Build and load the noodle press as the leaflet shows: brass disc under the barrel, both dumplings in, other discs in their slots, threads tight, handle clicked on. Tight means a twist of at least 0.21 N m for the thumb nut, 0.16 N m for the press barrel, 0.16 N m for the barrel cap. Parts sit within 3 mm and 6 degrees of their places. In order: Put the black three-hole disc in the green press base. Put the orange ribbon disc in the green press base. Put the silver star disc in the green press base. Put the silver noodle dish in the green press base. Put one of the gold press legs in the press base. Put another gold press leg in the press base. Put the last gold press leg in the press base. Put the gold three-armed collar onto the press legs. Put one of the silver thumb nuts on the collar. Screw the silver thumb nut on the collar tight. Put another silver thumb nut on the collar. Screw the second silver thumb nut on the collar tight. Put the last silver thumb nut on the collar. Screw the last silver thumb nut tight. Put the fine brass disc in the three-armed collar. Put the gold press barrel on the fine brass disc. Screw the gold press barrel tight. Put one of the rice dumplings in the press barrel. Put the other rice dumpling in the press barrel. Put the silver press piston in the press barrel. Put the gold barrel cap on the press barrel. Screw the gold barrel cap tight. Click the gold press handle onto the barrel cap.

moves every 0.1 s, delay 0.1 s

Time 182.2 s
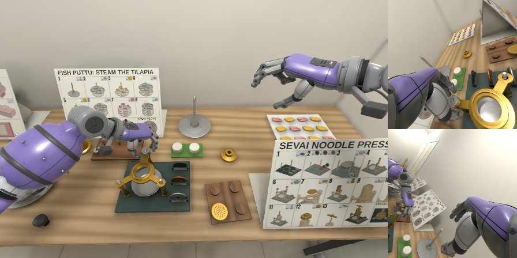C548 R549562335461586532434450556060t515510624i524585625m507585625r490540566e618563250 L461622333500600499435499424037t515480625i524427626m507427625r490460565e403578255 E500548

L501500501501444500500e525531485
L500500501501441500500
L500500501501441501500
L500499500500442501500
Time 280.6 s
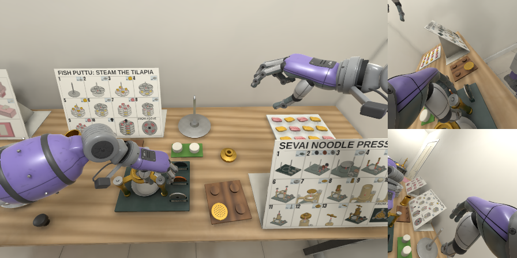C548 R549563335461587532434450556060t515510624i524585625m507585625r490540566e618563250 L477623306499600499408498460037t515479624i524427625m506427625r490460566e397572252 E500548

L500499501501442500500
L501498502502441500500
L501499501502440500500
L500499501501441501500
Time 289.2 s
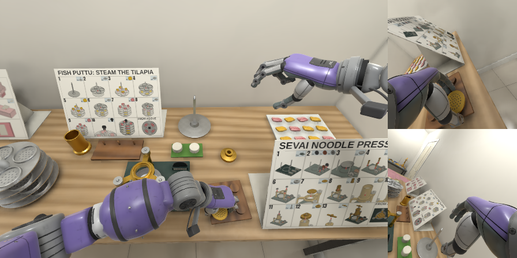C548 R549563335461587532434450556060t515510624i524585625m507585625r490540566e618563250 L524647292502600501403502474055t515489625i523419625m506419625r490460566e431594259 E500548

Lt500496500i500505500m500505500
Lt500501500i500499500m500505500
Lt500498500i500501500m500501500
Lt500494499i500503499m500501499r500499498
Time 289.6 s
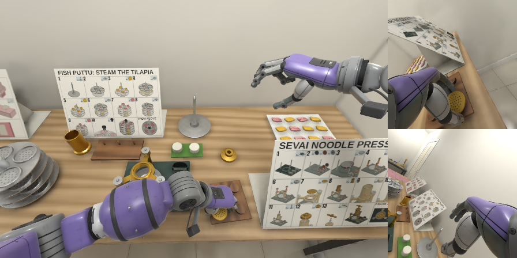C548 R549563335461587532434450556060t515510624i524585625m507585625r490540566e618563250 L524647292502600501403502474050t515489625i524423626m506424626r490460566e431594259 E500548

Lt500493499r500500497
Lt500493499i500504499m500503499r500500497
Li500504500r500500497
L500498500m500504499r500500497
L500494500t501494500r500499497
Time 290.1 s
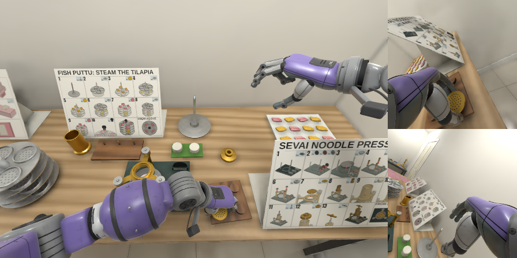C548 R549563335461587532434450556060t515510624i524585625m507585625r490540566e618563250 L524647292502600501403502474049t515487624i524423625m506424625r490460562e431594259 E500548

L500486501
L499478501
L492470503500498500500
L481463507500494501500
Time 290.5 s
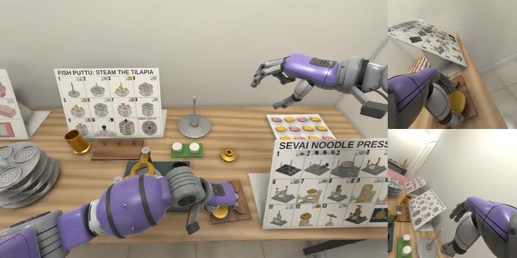C548 R549562335461587532434450556060t515510624i524585625m507585625r490540566e618563250 L524640292502600501404502474049t515488624i524424625m506424625r490459559e430593261 E500548

L472459510500492501500
L467459512499491500500e473482506
L465459513499490500500
L463459514499490500500
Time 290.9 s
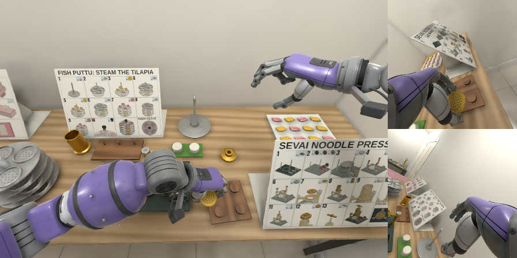C548 R549562335461587532434450556060t515510624i524585625m507585625r490540566e618563250 L512623297502600501407502463049t515488624i524424625m506424625r490459559e421588262 E500548

L461462514499489501500
L458466516500488501500
L455477517500488501500
L450487519499489501500
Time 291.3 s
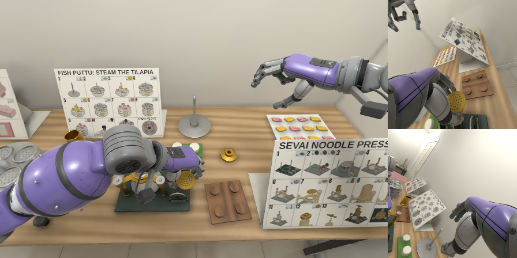C548 R549563335461586532434450556060t515510624i524585625m507585625r490540566e618563250 L495608303501600501414501448049t515488624i524424625m506424625r490459559e409579262 E500548

L449501520499489500500
L450513519500490500500
L455520517500491501500
L460521515500492501500
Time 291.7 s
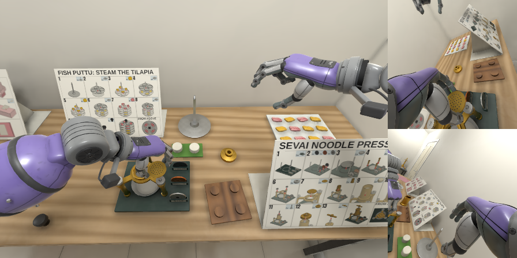C548 R549563335461587532434450556060t515510624i524585625m507585625r490540566e618563250 L474610310500600501423501436049t515488624i524424625m506424625r490459559e396570254 E500548

L468517513500493500500
L475513510500494500500
L485508506
hold
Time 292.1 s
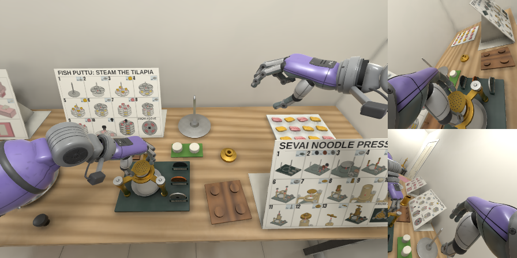C548 R549563335461587532434450556060t515510624i524585625m507585625r490540566e618563250 L462616315500600500430500429049t515488624i524424625m506424625r490459559e391566247 E500548

hold
hold
L500501500
L499503501
L499505502
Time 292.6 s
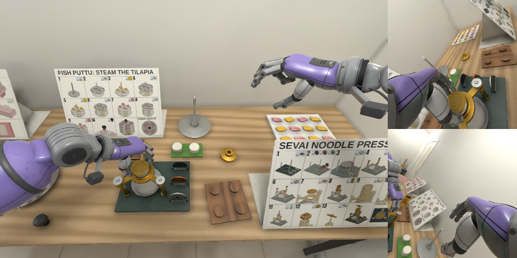C548 R549563335461587532434450556060t515510624i524585625m507585625r490540566e618563250 L461617315500600500430500429049t515488624i524424625m506424625r490459559e390565247 E500548

L500506502
L500506502500500501500
L500506501
L500506501
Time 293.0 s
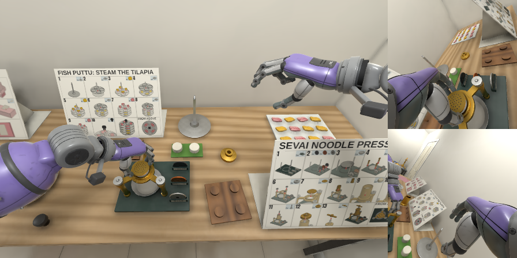C548 R549563335461587532434450556060t515510624i524585625m507585625r490540566e618563250 L461619316500600500430500429049t515488624i524424625m506424625r490459559e391566247 E500548

L500505500
hold
Lt500494499i499503499m500503500
Lt499496499i499504499m500503500
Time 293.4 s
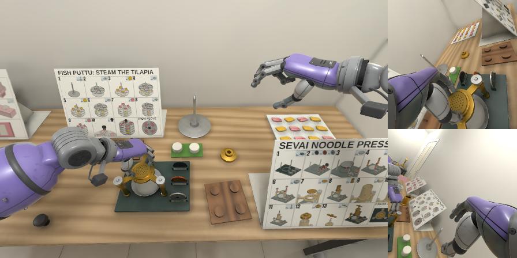C548 R549562335461587532434450556060t515510624i524585625m507585625r490540566e618563250 L461621316499600500430500429042t516483624i524426625m506427624r490459559e391567247 E500548

Li500504500
hold
Lt500495500i500504500
Lt500499501i500501500m500498501r500500501
L499502500t500507501i500494500m500491501r500501504
Lt500512501i500488500m500485501r500501506
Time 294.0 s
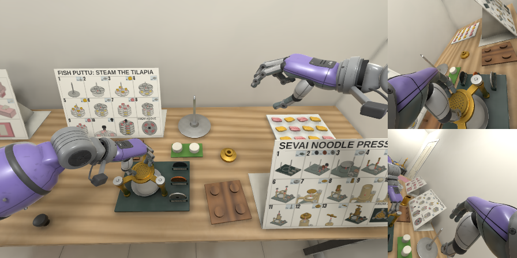C548 R549563335461587532434450556060t515510624i524585625m507585625r490540566e618563250 L461621316500600500430500429036t515479624i524427625m506430624r490459560e391567247 E500548

Lt500513500i500488500m500486501r500501505
Lr500500503
hold
hold
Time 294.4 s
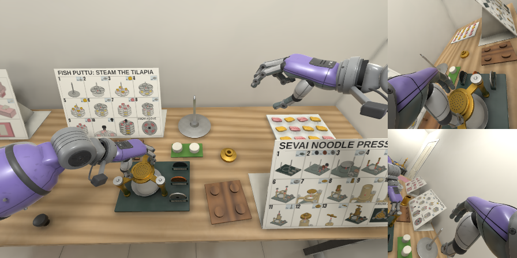C548 R549563335461587532434450556060t515510624i524585625m507585625r490540566e618563250 L461621316499600500430499429062t515491624i524414626m506414626r490460566e391567247 E500548

hold
hold
L500489500
L499480501500499500500
L493478505500496500500
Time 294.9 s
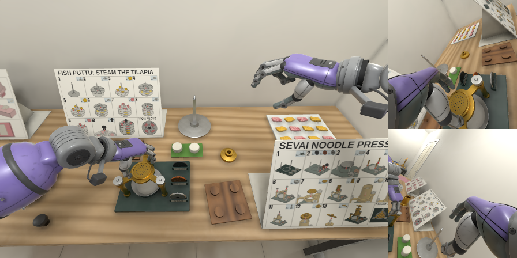C548 R549562335461587532434450556060t515510624i524585625m507585625r490540566e618563250 L461619316499600500430500429064t515493624i524414626m506414626r490460566e391567247 E500548

L484483510499492500500t500502500i500499500m500499500
L469488516499485500500
L457490522500480500500t500502500i500498500m500498500
L451491525500477500500
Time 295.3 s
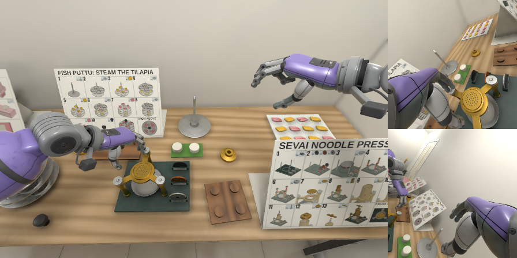C548 R549563335461587532434450556060t515510624i524585625m507585625r490540566e618563250 L449611323499600500445499416067t515494624i524412626m506412626r490460566e387561246 E500548

L450491526500476500500t500502500i500498500m500498500
L449493527500476500500
L449496526501476500500t500502500i500498500m500498500
L450499526501476501500
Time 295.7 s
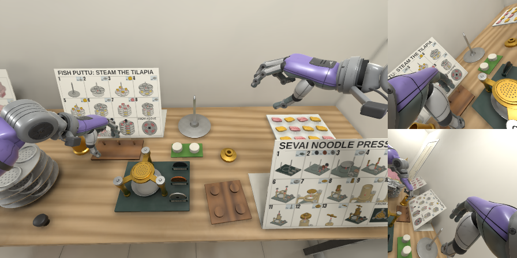C548 R549563335461587532434450556060t515510624i524585625m507585625r490540566e618563250 L431609332500600499473499404070t515496624i524411626m506411626r490460566e386557245 E500548

L450501526500475501500
L450504527500476500500t500501500m500499500
L450508526500476501500i500499500
L450510526501476501500t500501500
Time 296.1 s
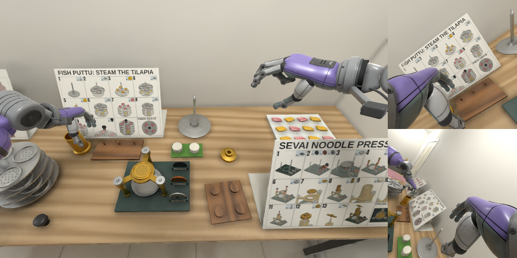C548 R549563335461587532434450556060t515510624i524585625m507585625r490540566e618563250 L409610343501600499508499400073t515497624i524409626m506409626r490460566e387558247 E500548

L451511525501476501500t500501500i500499500m500499500e511508518
L454511524501478501500
L459510522500481501500
L470510516500486501500
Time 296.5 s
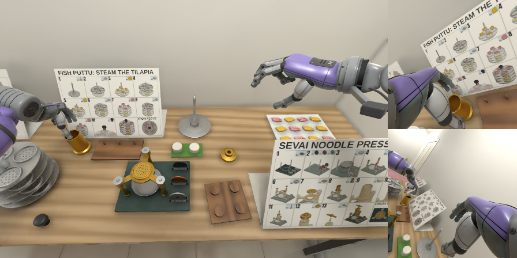C548 R549563335461587532434450556060t515510624i524585625m507585625r490540566e618563250 L387615354501600499542499409074t515498624i524408626m506408626r490460566e393563257 E500548

L480507511500490501500
L490504506501494501500
hold
L500500500500500501500
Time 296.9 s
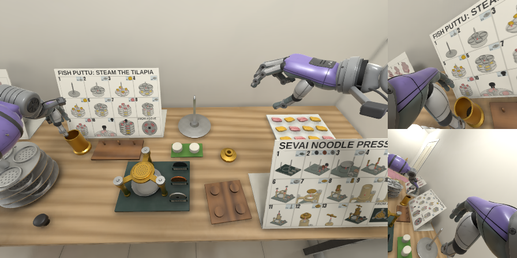C548 R549563335461587532434450556060t515510624i524585625m507585625r490540566e618563250 L382616357501600500551500414074t515498624i524408626m506408626r490460566e395564260 E500548

hold
hold
L500510500
L500520500
